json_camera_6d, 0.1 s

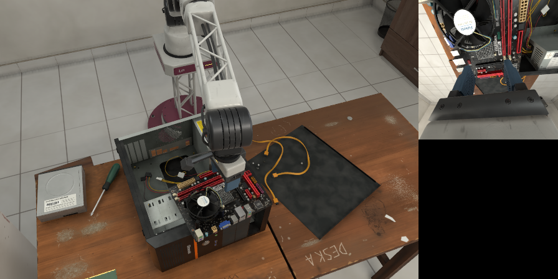R 42 97 915, 0 64 77, -46 -68 57, 58. Camera 1034, 0 -64 -76
{"arm": {"position": [0.042, 0.097, 0.915], "rotation": [-0.887, 0.352, -0.299, -0.462, -0.679, 0.570], "gripper": 0.058}}

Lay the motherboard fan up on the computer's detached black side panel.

{"arm": {"position": [0.044, 0.100, 0.918], "rotation": [-0.888, 0.351, -0.298, -0.460, -0.678, 0.573], "gripper": 0.058}}
